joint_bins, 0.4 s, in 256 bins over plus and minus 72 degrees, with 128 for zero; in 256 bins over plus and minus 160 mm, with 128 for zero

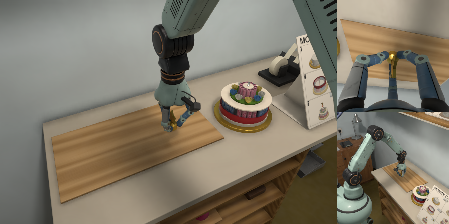R joints 11 28 108 4 36 -68, 453 -89 94, 1 1 -100, 58 81 1, 22, tips 0 -18 146, 17 9 146, -17 10 146. Torso joints 274. Base. Camera 70 250 552, 59 -50 -63, -66 -75 -3

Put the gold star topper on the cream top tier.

150 124 122 132 139 65 13 128 128 128 128 128 128 128 128 128 128 128 128 128
